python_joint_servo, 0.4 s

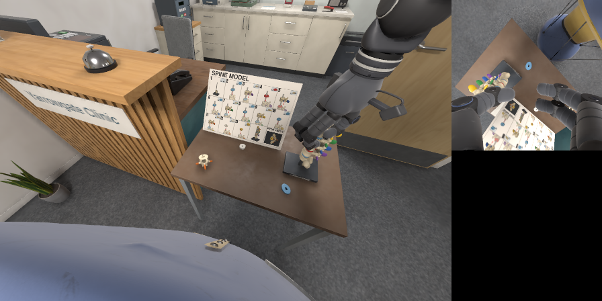R joints 143 31 -109 137 -62 35 61, 476 -73 282, 3 2 -100, -73 68 -1, 36, tips 0 -32 162, 15 26 159, -15 27 159. Torso joints 525. Base. Camera 123 28 575, 57 27 -78, 43 -90 0
arm.servo_j([2.488, 0.545, -1.910, 2.395, -1.081, 0.609, 1.061])
arm.gripper.move(0.036)
arm.move_thumb(0.000, -0.032, 0.162)
arm.move_index(0.015, 0.026, 0.159)
arm.move_middle(-0.015, 0.027, 0.159)
torso.move(0.525)
base.move(0.000, 0.000, 0.000)

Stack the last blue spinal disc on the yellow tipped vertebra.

arm.servo_j([2.421, 0.522, -1.928, 2.451, -1.054, 0.516, 1.213])
arm.move_thumb(0.000, -0.030, 0.158)
arm.move_index(0.015, 0.028, 0.160)
arm.move_middle(-0.015, 0.028, 0.160)
